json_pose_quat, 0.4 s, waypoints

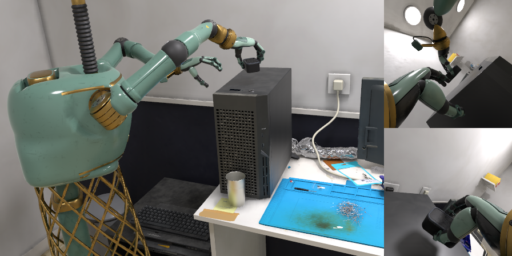R 574 0 1184, 34 19 -92, 93 -21 30, 40, tips 12 8 105, 17 61 105, 3 60 105. L 457 74 1135, 64 -38 -67, -58 34 -74, 62, tips 13 -2 105, 18 -77 105, 3 -76 105. Camera 8 -1254 1520, 24 89 -38, 95 -30 -9
{"right": {"position": [0.574, 0.000, 1.184], "rotation": [0.036, 0.752, 0.629, 0.192], "gripper": 0.040, "thumb": [0.012, 0.008, 0.105], "index": [0.017, 0.061, 0.105], "middle": [0.003, 0.060, 0.105]}, "left": {"position": [0.457, 0.074, 1.135], "rotation": [0.200, -0.455, 0.793, -0.354], "gripper": 0.062, "thumb": [0.013, -0.002, 0.105], "index": [0.018, -0.077, 0.105], "middle": [0.003, -0.076, 0.105]}}

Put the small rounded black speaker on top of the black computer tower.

{"right": {"position": [0.574, 0.002, 1.172], "rotation": [0.035, 0.752, 0.629, 0.193], "gripper": 0.026, "thumb": [0.014, 0.030, 0.102], "index": [0.017, 0.048, 0.102], "middle": [0.004, 0.052, 0.103]}, "left": {"position": [0.458, 0.073, 1.135], "thumb": [0.013, -0.001, 0.104], "middle": [0.004, -0.076, 0.105]}}
